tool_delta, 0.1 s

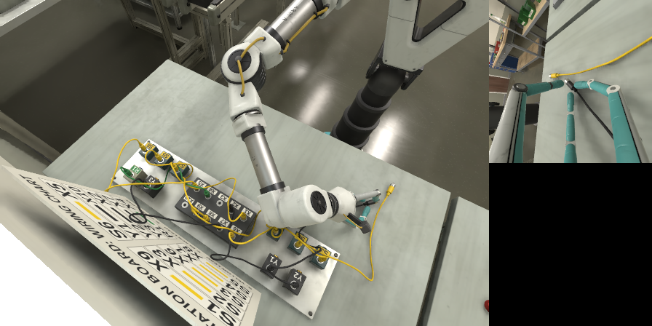R 336 660 208, 76 61 22, -59 79 -17, 22, tips 0 -22 199, 13 8 199, -13 8 200. Base. Camera 688, -2 89 46, 100 2 0

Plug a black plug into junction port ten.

R498504511499499500499t500500500i500500500m500500500 B500500500
